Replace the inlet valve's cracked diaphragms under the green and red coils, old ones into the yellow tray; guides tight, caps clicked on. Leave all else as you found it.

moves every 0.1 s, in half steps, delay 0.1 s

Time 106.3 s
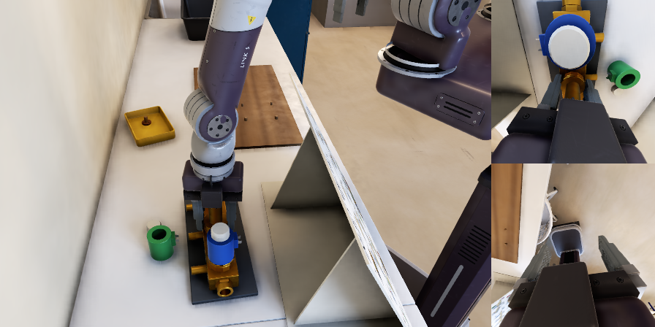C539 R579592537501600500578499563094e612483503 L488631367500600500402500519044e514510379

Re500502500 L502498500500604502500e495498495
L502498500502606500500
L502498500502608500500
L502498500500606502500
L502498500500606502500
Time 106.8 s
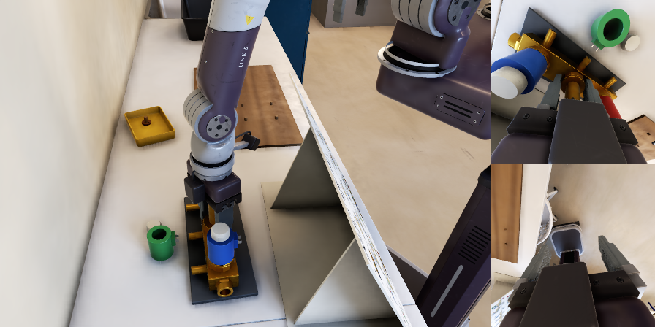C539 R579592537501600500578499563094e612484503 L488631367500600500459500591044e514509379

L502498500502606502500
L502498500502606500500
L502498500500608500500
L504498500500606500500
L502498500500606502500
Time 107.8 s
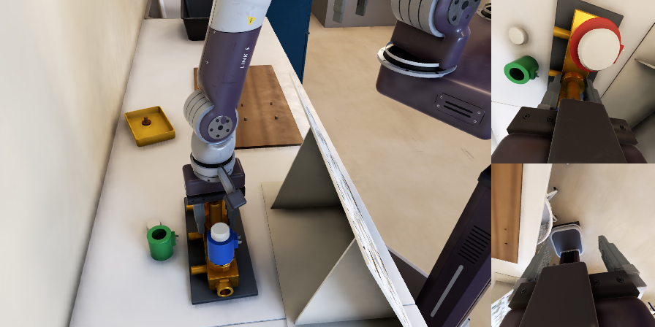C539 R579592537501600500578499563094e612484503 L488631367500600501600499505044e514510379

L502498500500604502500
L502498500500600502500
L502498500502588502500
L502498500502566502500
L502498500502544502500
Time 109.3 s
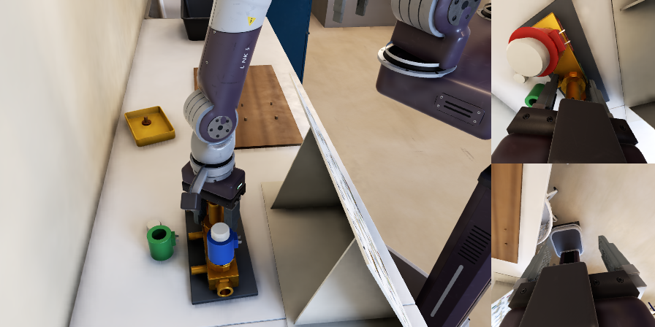C539 R579592537501600500578499563094e612484503 L488631367500600501596500471054e514510379

L502498500500394500500
L502498500500396500500
L502498500500394498500
L502498500500394498500
L502498500500394500500
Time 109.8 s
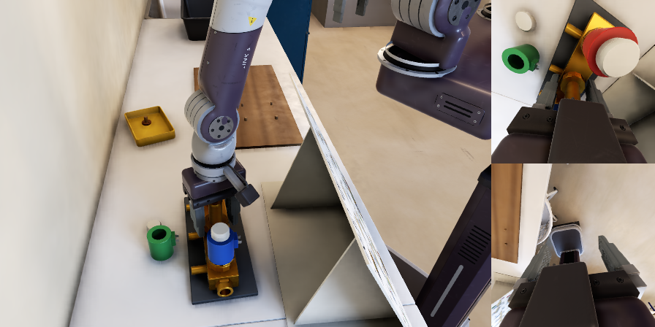C539 R579592537501600500578499563094e612484503 L488631367500600500572500569054e514510379

L502498500500396500500
L502498498500396500500
L502498500500394500500
L504498500500394500500
L502496500500394498500
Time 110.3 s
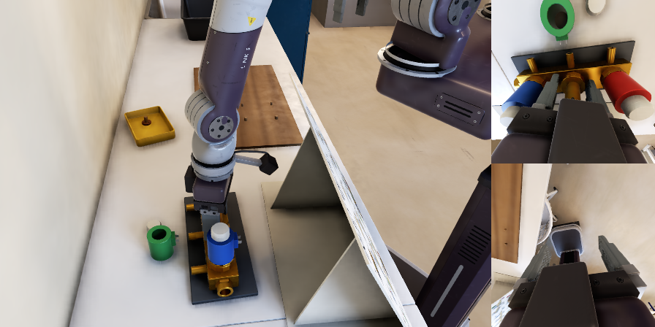C539 R579592537501600500578499563094e612484503 L488632367500600500495500600054e514510379

L502496498500394498500
L502498498500394500500
L502498500500394500500
L502498500500396500500
L502498500500396500500
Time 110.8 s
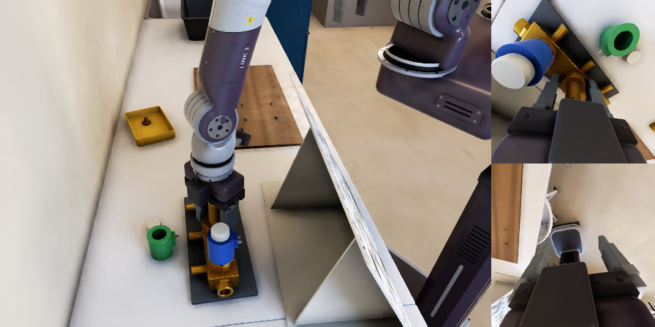C539 R579592537501600500578499563094e612484503 L488631367500600500415500553054e514510379

L502498500500400500500
L502498500500408500500
L502498500500430500500
L502498500500456500480
L502498498500480502500
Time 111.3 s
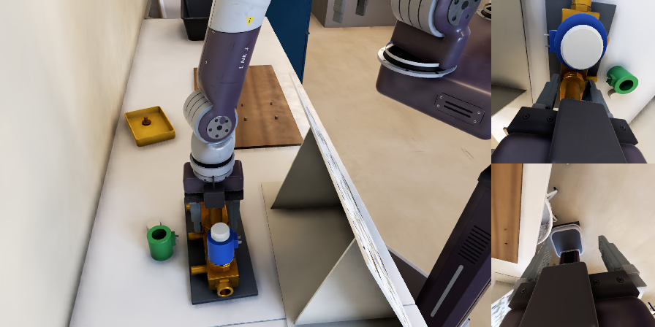C539 R579592537501600500578499563094e612484503 L488632367501600500401501485049e514510379

L504496498500502502500
L502498498500530500500
L502498500500558500500
L502498500500582502500
L502498500500598502500
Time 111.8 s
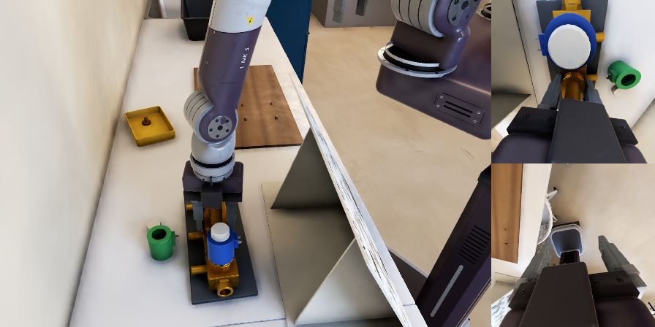C539 R579592537501600500578499563094e612483503 L488632367500600500402500519044e514510379

L502498500500604502500
L502498500502606502500
L502498500502606500500
L502498500500606500500
L502498500500606502500
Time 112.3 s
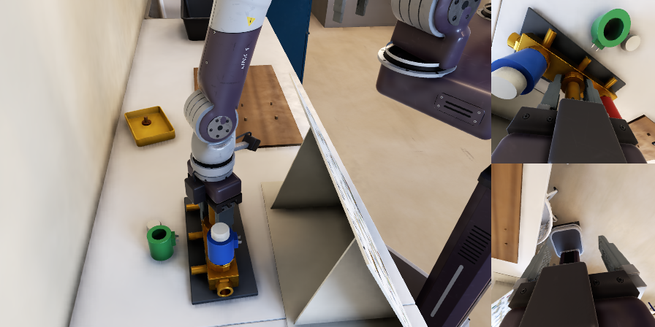C539 R579592537501600500578499563094e612484503 L488632367500600500459500591044e514510379

L502498500502606502500
L502498500500608502500
L502498500500608500500
L502498500500606500500
L502498500500606500500
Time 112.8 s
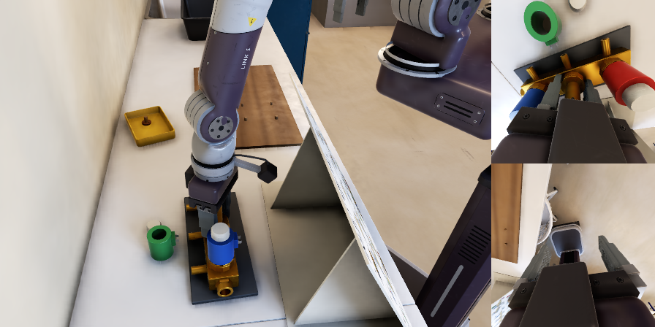C539 R579592537501600500578499563094e612484503 L488632367500600500552500585044e514510379

L502498500500606502500
L502498500500606502500
L502498500500606502500
L502498500500606502500
L502498500500608502500
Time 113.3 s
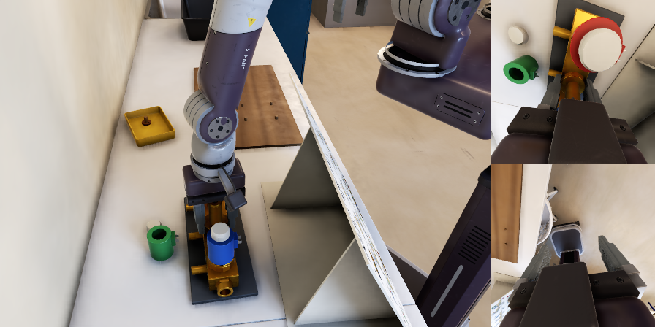C539 R579592537501600500578499563094e612484503 L488632367500600500600500506044e514510379

L502498500500606502500
L502498500502598502500
L502498500502588502500
Re500502500 L502498500502566502500e495496495
L502498500500544502500
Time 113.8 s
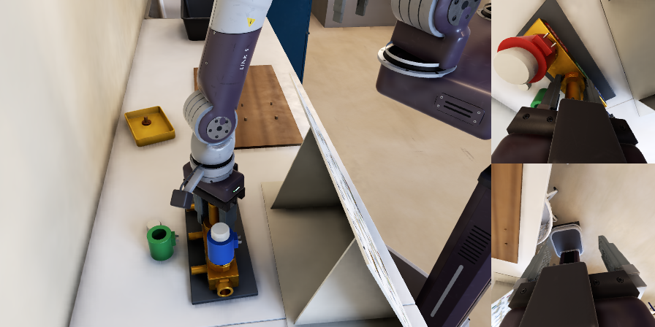C539 R579592537501600500578499563094e612484503 L488632367501600500572500431044e514510379

L502498500502522502500
hold
hold
hold
L502498500500498500515
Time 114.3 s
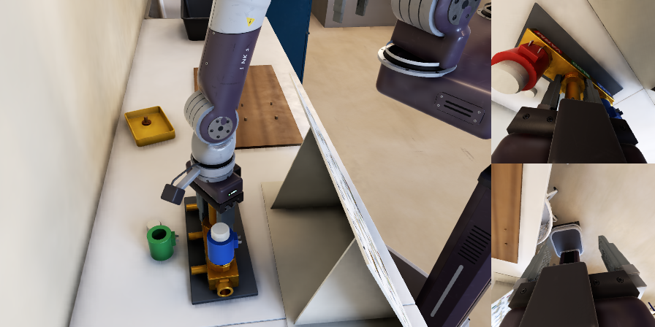C539 R579592537501600500578499563094e612484503 L488632367500600500565500424044e514510379

L502498500500490500510
L502498500502468500500
L502496500502444500500
L502496498500420500500
L502498500500402500500
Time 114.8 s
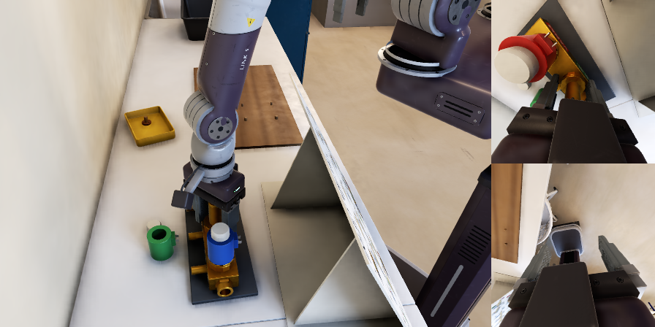C539 R579592537501600500578499563094e612484503 L488632367500600501588500453054e514510379

L502498500500396500500
L502498500500394500500
L502498500500394498500
L504498500500396498500
L504498500500396498500
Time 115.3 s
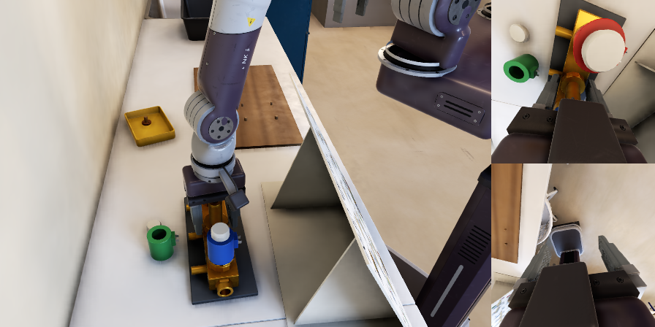C539 R579592537501600500578499563094e612484503 L488632367500600501589500545054e513510379

L502498500500394500500
L502498500500394500500
L502498498500394500500
L504498498500394498500
L504498500500394498500
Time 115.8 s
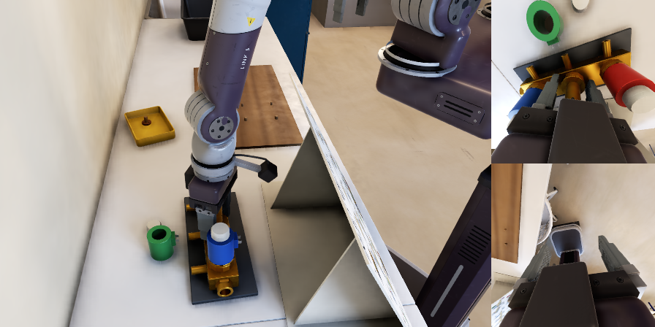C539 R579592537501600500578499563094e612484503 L488632367500600500504500600054e513510379

L502498500500394500500
L502498500500396500500
L502498500500394500500
L502498500500394500500
L502498500500396500500
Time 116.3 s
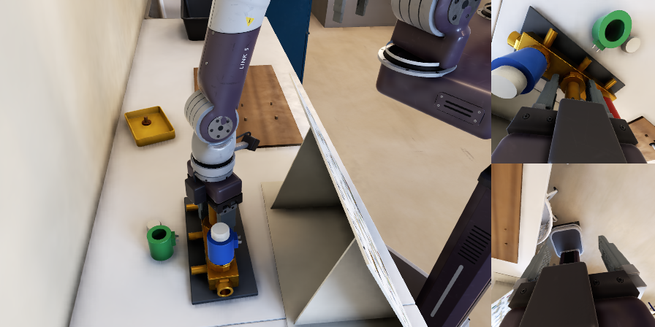C539 R579592537501600500578499563094e612484503 L488632367500600500427500568054e513510379

L504498500500396500500
L504498500500398500500
L502498498502408500500
L502496498502432500500
L502496500500456500480
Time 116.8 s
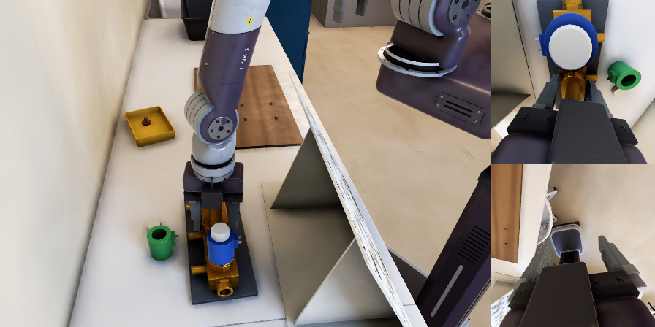C539 R579592537501600500578499563094e612484503 L488632367500600501400500491054e513510379

L502498500
L502498500500502500500
L502498500500530500500
L502498500500558500500
L502498500500584500500
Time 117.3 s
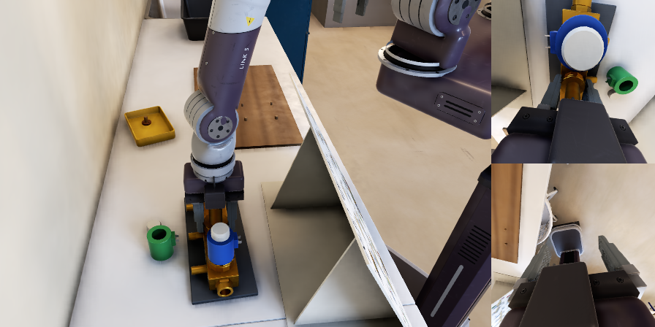C539 R579592537501600500578499563094e612484503 L488632367500600500400500504044e513510379

L502498500500600502500
L502498500500608502500
L502498500500608502500
L504498500502608500500
L504500500502610500500
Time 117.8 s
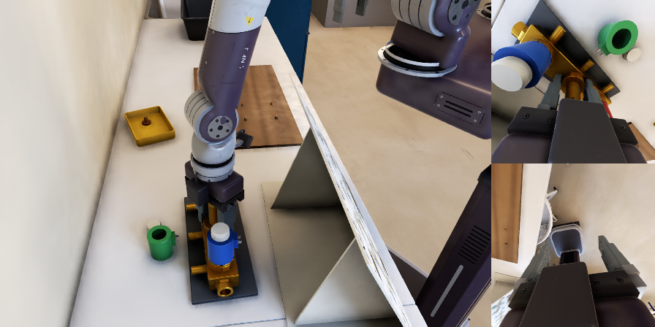C539 R579592537501600500578499563094e612484503 L488632367500600500453500589044e513510379

L504500500502610500500
L504498500500610502500
L504498500500610502500
L504498500500610500500
L504498500500610500500
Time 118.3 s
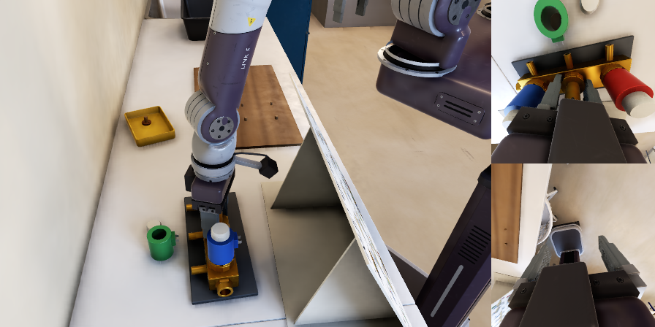C539 R579592537501600500578499563094e612484503 L488632367500600500540500591044e514510379

L504498500500608500500
L502498498500598500500
L502498498500586500500
L502498498500568502500
L502498498500550502500
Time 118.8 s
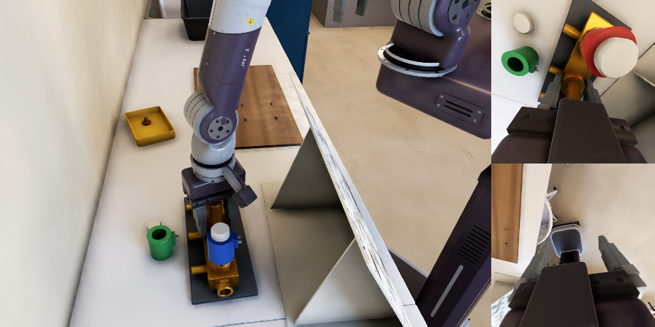C539 R579592537501600500578499563094e612484503 L488632367500600501595500532044e514510379

L502498498500526500500
L502498498500510500500
hold
hold
L502498498500512502500
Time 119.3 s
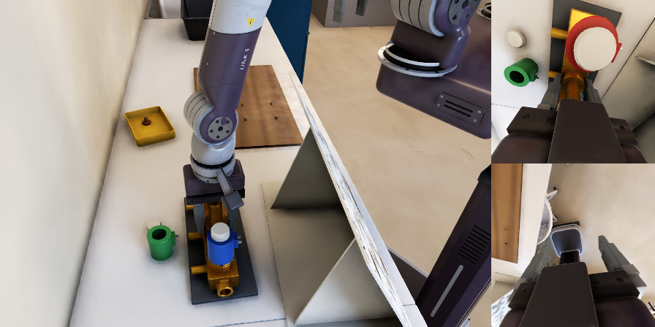C539 R579592537501600500578499563094e612484503 L488632367500600501598500520044e514510379

L502498498500526502500
L502498498500532502500
L502498498500532502500
L502498498500532502500
L502498498500534502500
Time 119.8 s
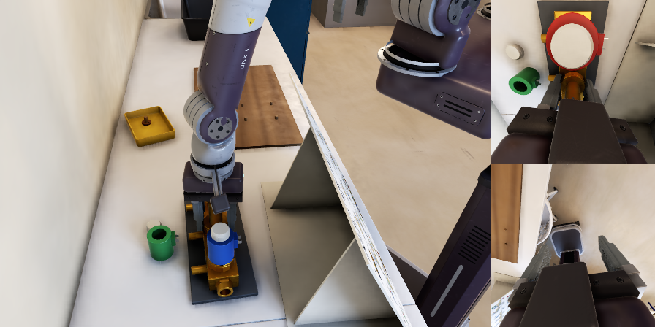C539 R579592537501600500578499563094e612484503 L488632367500600501600500493044e514510379

L502498498500534502500
L502498498500534502500
L502498498500534502500
L502498498500534502500
L502498498500526502500
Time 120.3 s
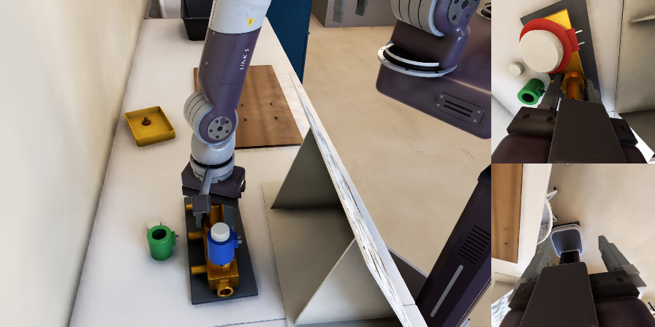C539 R579592537501600500578499563094e612484503 L488632367501600500593500462044e514510379

L502498498500518502500
L502498498500514502500
L502498498500514502500
L502498500500500500500
hold
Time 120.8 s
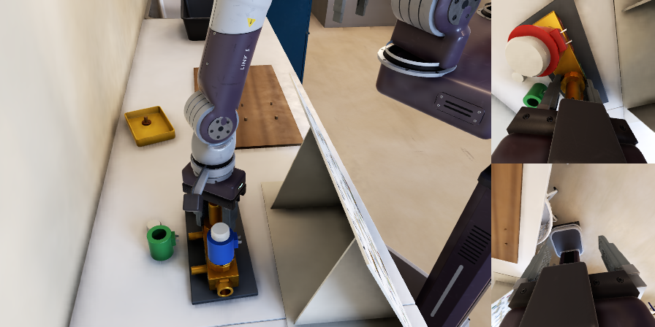C539 R579592537501600500578499563094e612484503 L488632367500600500590500456045e514510379

hold
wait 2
L502498500500498500515
L502498500500498500510
hold
hold
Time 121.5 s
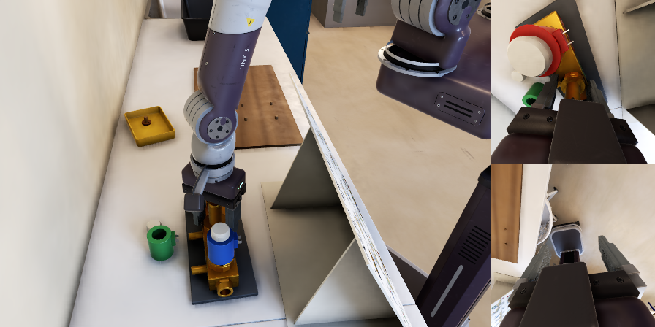C539 R579592537501600500578499563094e612484503 L488632367500600500591500458054e514510379

L504496498
L504482498
L502464500500496500500
L502450500500478500500
L500442500500456500504
L496438498500428500500
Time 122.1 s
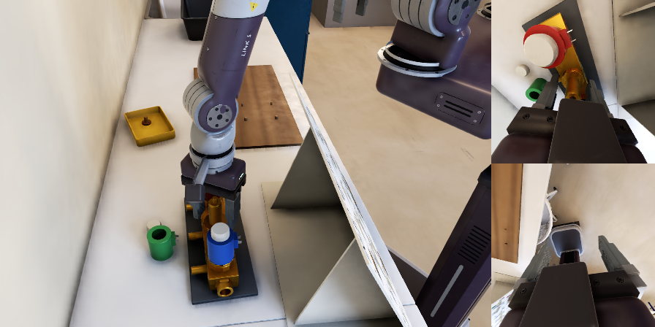C539 R579592537501600500578499563094e612484503 L488624367500600500595500468054e517503381

L490438497500404500500
L478446495500392500500
L465458492500388498500
L453474487502388498500
L445490486502388500500
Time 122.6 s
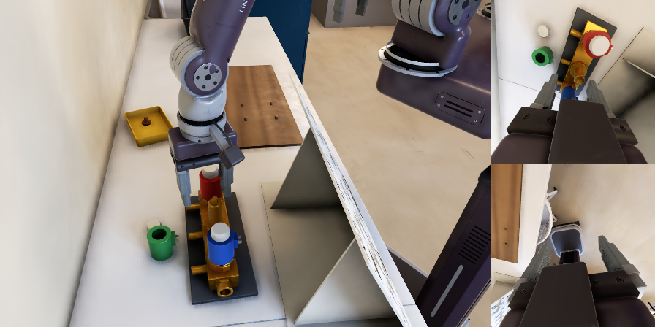C539 R579592537501600500578499563094e612484503 L481611365500600500584500554058e519497382

L441502485500388500503
L443508487500390500500
L451522488500398500494
L461536489500412500500
L473546491500440502500
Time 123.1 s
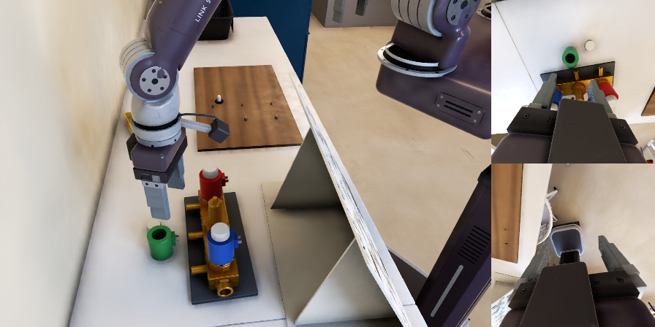C539 R579592537501600500578499563094e612484503 L467614362501600500503500600056e511508381

L483552494500470502500
L492544497500490502500
L500532500
L502514500
L504504500
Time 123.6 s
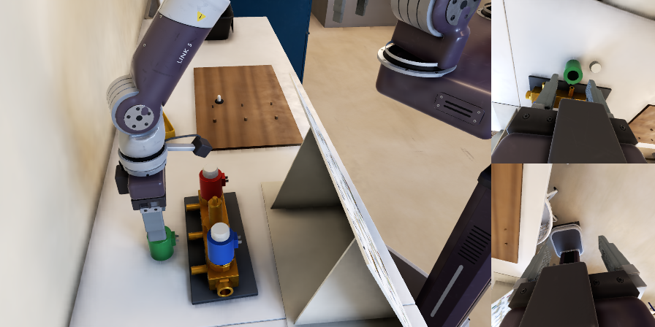C539 R579592537501600500578499563094e612484503 L463625361501600500482500598056e508517379

hold
hold
L502498498
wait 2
L502510500
L502524500
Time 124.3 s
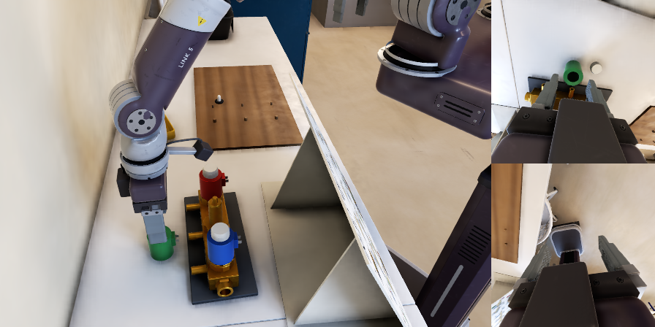C539 R579592537501600500578499563094e612484503 L463626361500600500483500598056e507517379

L502536500
L502538498
L502532498
L502520498
L504508500
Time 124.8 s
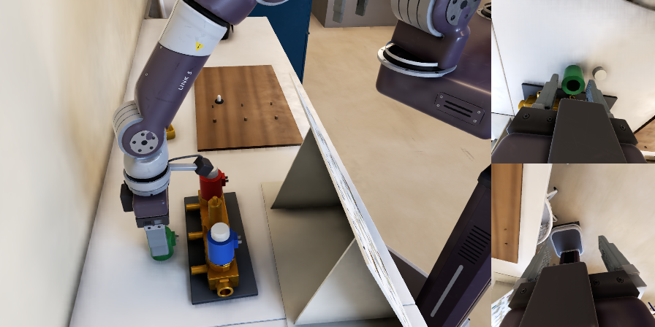C539 R579592537501600500578499563094e612484503 L463635361501600500483500598056e506525379

hold
hold
hold
L502498500500498500477
hold
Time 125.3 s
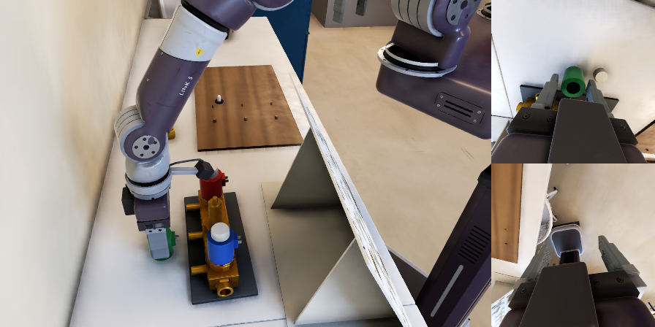C539 R579592537501600500578499563094e612484503 L463636361500600500482500598043e506525379

hold
hold
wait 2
L502480500
L502460500
L504434500
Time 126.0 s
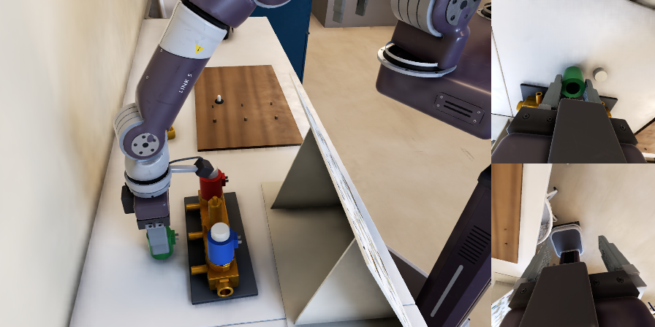C539 R579592537501600500578499563094e612484503 L463631361500600500482500598042e506522379

L508414501
L516402502
L528400505
L547408512
L567422516
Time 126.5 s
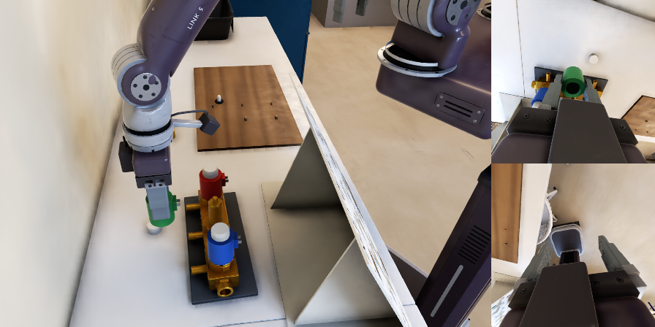C539 R579592537501600500578499563094e612484503 L468609362499600500482500598042e514502382

L582444520
L586466520
L574486519500502498500
L555500512
L532520506
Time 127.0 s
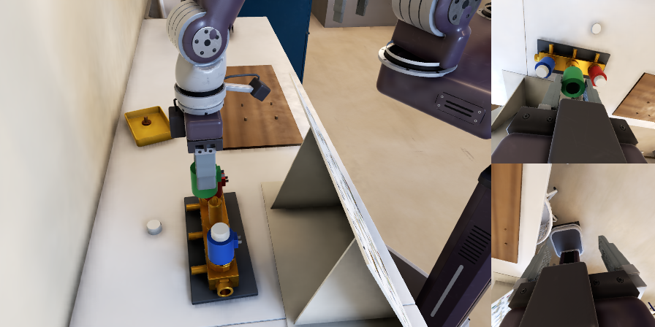C539 R579592537501600500578499563094e612484503 L486602367500600500483500598042e526489385

L514534502
L504534500
L504522500
L504508500
hold
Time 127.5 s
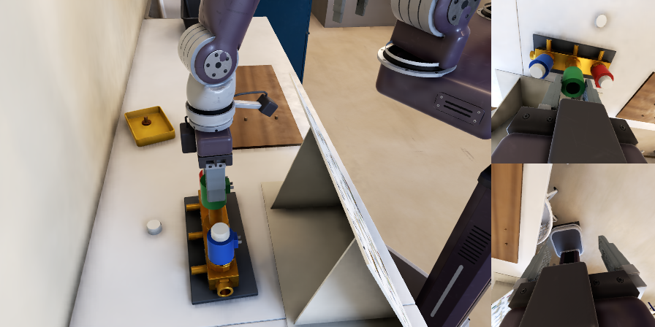C539 R579592537501600500578499563094e612484503 L488609367500600500483500598042e523493383

hold
hold
L502498500
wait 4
L502498498
L502502498
L502506500
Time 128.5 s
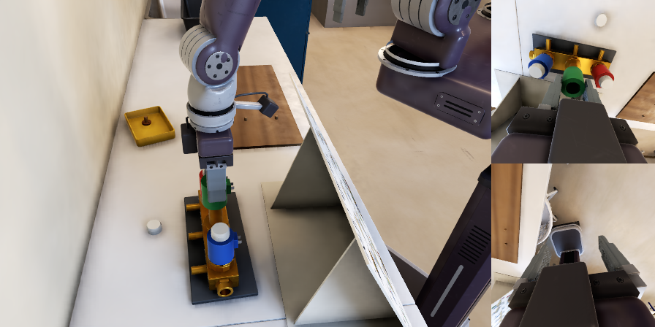C539 R579592537501600500578499563094e612484503 L488609367500600500483500598042e523493383

L502508500
L502508500
L502508500
L502508500
L502508500
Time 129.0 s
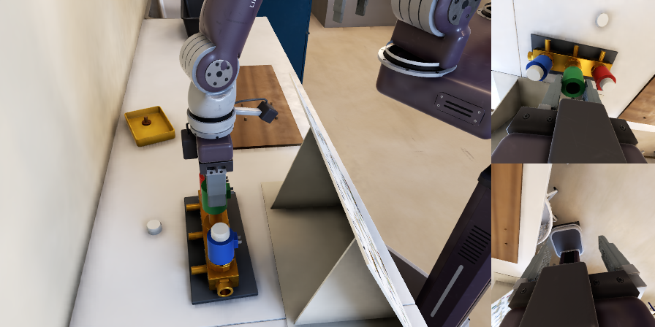C539 R579592537501600500578499563094e612484503 L488612367500600500483500598042e521495383

L502508500
L502508498
L502508498
L504508500
L502510500
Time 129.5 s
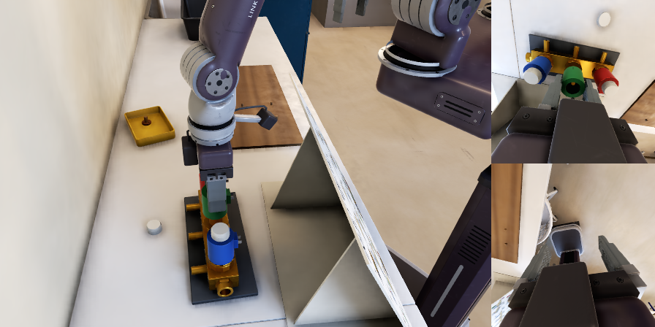C539 R579592537501600500578499563094e612484503 L488615367500600500483500598042e520497382

L502510500
L502508500
L502506500
L502508500
L502510500
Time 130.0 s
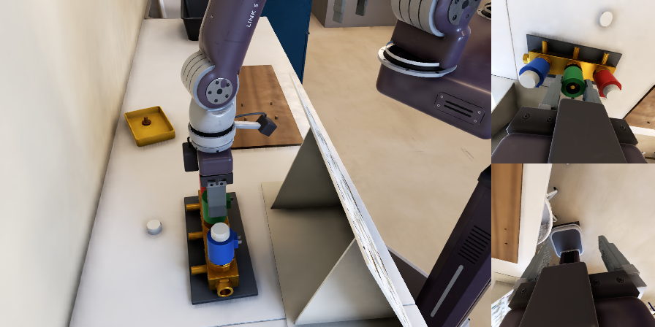C539 R579592537501600500578499563094e612484503 L488618367500600500483500598042e519500382

L502510500
L502508498
L502508498
L502506500
hold
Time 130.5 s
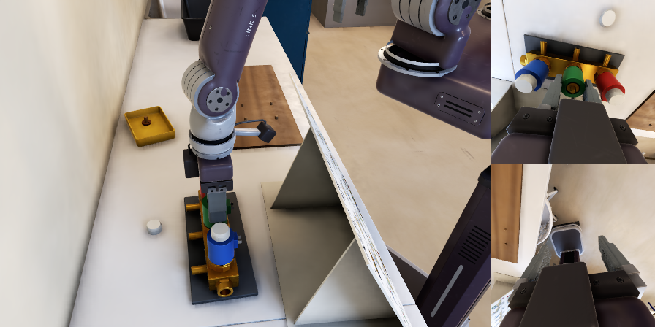C539 R579592537501600500578499563094e612484503 L488621367500600500483500598042e518502381

hold
hold
L502500500500500500514
hold
hold
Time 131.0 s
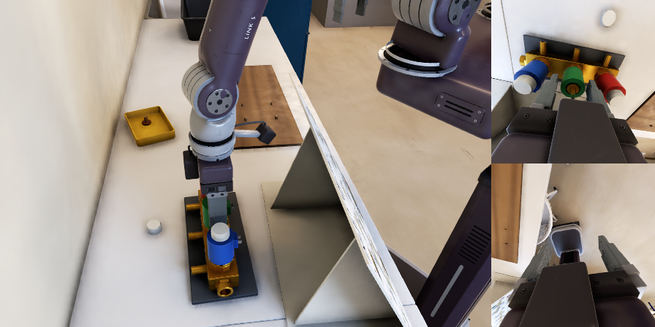C539 R579592537501600500578499563094e612484503 L488622367501600500483500598056e518502381

hold
L504488500
L504472500
L496460502
L485460504
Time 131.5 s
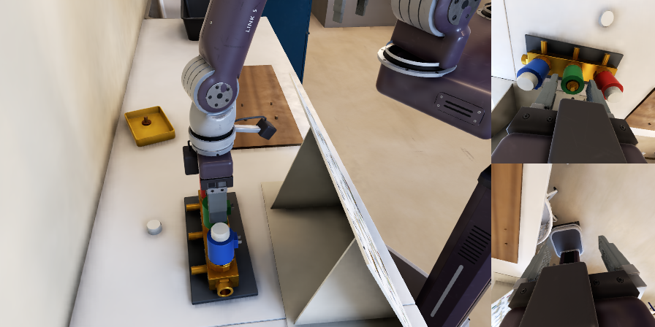C539 R579592537501600500578499563094e612484503 L487616367500600500483500598056e519499382

L465472508
L438486515
L419504521500500500486
L409516522
L411536522
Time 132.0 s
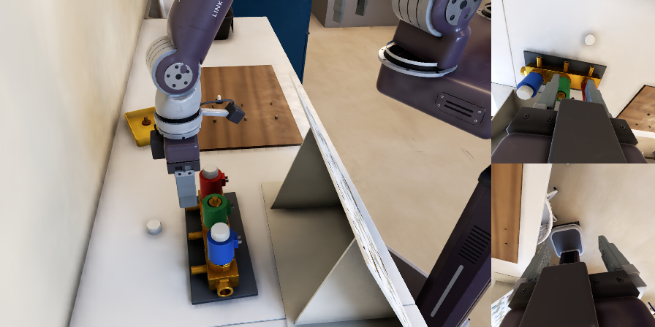C539 R579592537501600500578499563094e612484503 L470615371501600500482501598042e512504386

L423558519
L444570514
L469568506
L488554503
L498536502
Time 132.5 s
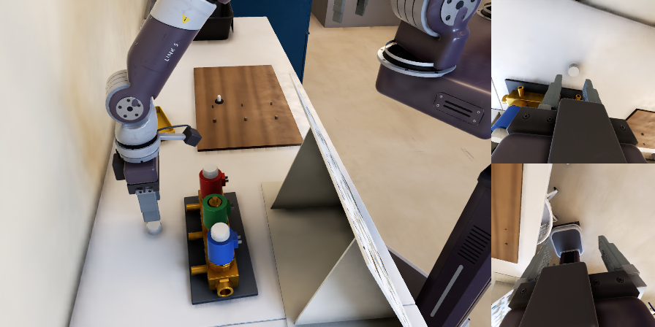C539 R579592537501600500578499563094e612484503 L457632374501600500482500598042e503522387

L502518500
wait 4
L502498500
hold
hold
L502516500
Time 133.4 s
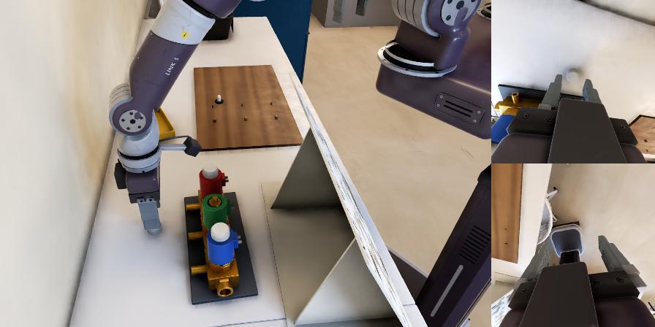C539 R579592537501600500578499563094e612484503 L457634374500600500482500598042e503525387

L502534500
L500538500
L500528498500500502500
L502516498
hold
